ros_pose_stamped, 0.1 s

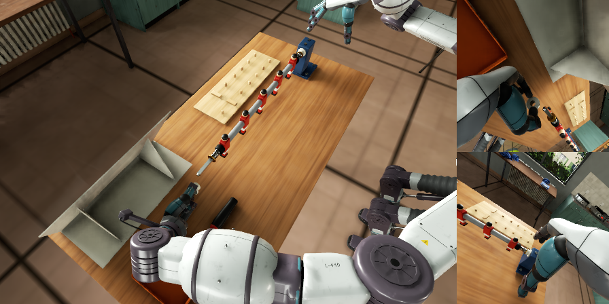R 690 -75 1063, 0 0 -100, 100 0 0, 119, tips 21 -14 152, 30 130 154, 6 130 155. L 756 644 920, 11 -99 -9, -15 -11 98, 14, tips 25 -34 134, 26 -80 135, 9 -56 79. Camera 502 851 1619, 30 -45 -84, -82 -57 1
right_pose: {position: {x: 0.6903, y: -0.0750, z: 1.0628}, orientation: {x: -0.707, y: -0.707, z: 0.001, w: 0.001}}
right_gripper: {position: 0.1190}
right_thumb: {thumb_x: 0.0213, thumb_y: -0.0135, thumb_z: 0.1519}
right_index: {index_x: 0.0300, index_y: 0.1295, index_z: 0.1536}
right_middle: {middle_x: 0.0057, middle_y: 0.1302, middle_z: 0.1545}
left_pose: {position: {x: 0.7557, y: 0.6444, z: 0.9196}, orientation: {x: 0.739, y: -0.018, z: 0.093, w: 0.667}}
left_gripper: {position: 0.0141}
left_thumb: {thumb_x: 0.0248, thumb_y: -0.0336, thumb_z: 0.1336}
left_index: {index_x: 0.0262, index_y: -0.0804, index_z: 0.1351}
left_middle: {middle_x: 0.0085, middle_y: -0.0560, middle_z: 0.0794}

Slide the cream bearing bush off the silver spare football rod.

right_pose: {position: {x: 0.6894, y: -0.0756, z: 1.0637}, orientation: {x: -0.707, y: -0.707, z: 0.000, w: 0.000}}
left_pose: {position: {x: 0.7275, y: 0.6230, z: 0.9181}, orientation: {x: 0.796, y: -0.085, z: 0.084, w: 0.594}}
left_gripper: {position: 0.0000}
left_thumb: {thumb_x: 0.0248, thumb_y: -0.0377, thumb_z: 0.1315}
left_index: {index_x: 0.0262, index_y: -0.0764, index_z: 0.1341}
left_middle: {middle_x: 0.0086, middle_y: -0.0561, middle_z: 0.0798}
